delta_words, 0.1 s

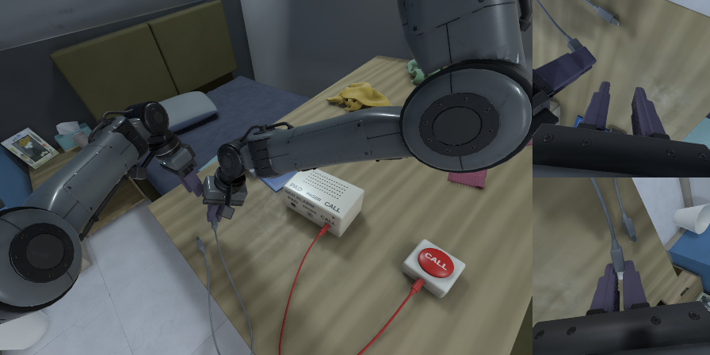R -211 487 375, -52 86 -4, -83 -51 -24, 12. L -259 440 434, 17 98 -9, -76 19 62, 32. Base. Camera 559, -11 70 71, 99 15 0

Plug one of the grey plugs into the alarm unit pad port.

R right 14 up 15 away 4 tipnear 3 cw 7 tipleft 15 close 12 L right 23 up 13 near 36 tipnear 3 ccw 12 tipright 3 B500500500
